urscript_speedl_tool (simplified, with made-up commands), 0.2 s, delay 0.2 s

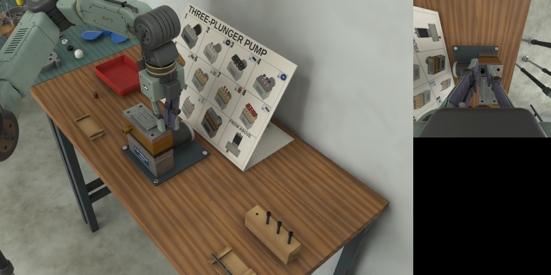R -100 661 748, 0 100 -1, -78 -1 -63, 16. Base. Camera 826, -1 69 72, 100 1 0

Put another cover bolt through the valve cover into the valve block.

speedl(in_tool([0.025, 0.001, -0.049, 0.00, 0.00, 0.00]), a=5)
rq_move(204)
set_base([0.000, 0.000, 0.00])
